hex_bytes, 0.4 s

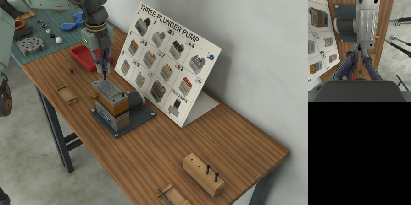R -176 641 844, 0 100 -1, -78 0 -63, 9. Base. Camera 826, -1 69 72, 100 1 0

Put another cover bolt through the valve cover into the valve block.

8017FE8CE800800800F29800800800
